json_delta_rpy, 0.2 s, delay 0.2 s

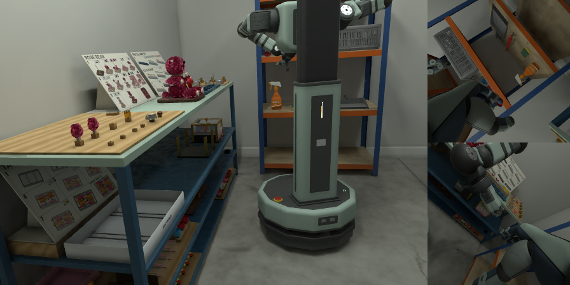R 387 -218 970, 0 1 -100, 51 86 0, 81, tips 12 -11 103, 18 89 104, 4 89 105, -11 90 102. L 447 -18 909, 81 47 -34, -50 87 0, 18, tips 13 -18 105, 13 -61 106, 6 -37 62, -8 -34 56. Base. Camera -1519 691 1026, 95 -12 -28, -15 -99 -7

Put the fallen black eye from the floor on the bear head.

{"base": {"forward": 15.0, "left": -24.5, "turn_left": -2.9}}
